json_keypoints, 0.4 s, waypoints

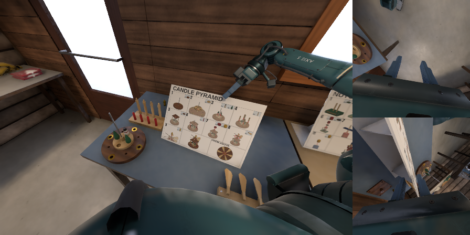R 461 -360 268, 1 66 -75, -65 58 50, 30. L 328 469 284, 0 0 -100, -20 98 0, 50. Base. Head -17 43. Camera 108 -24 549, 69 -21 -69, -29 -96 0
{"right": {"points": [460.1, -439.1, 358.1, 477.5, -374.3, 255.4, 445.0, -345.4, 280.5]}, "left": {"points": [327.8, 469.1, 404.4, 320.7, 503.1, 284.4, 334.7, 434.9, 284.5]}, "base": [0.0, 0.0, 0.000], "head": [-0.299, 0.758]}

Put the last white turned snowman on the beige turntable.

{"right": {"points": [468.1, -490.0, 381.4, 472.5, -440.0, 267.8, 424.5, -409.9, 297.1]}, "left": {"points": [327.8, 469.3, 404.4, 320.7, 503.3, 284.4, 334.6, 435.1, 284.5]}, "base": [-0.1, 0.0, 0.000], "head": [-0.302, 0.758]}
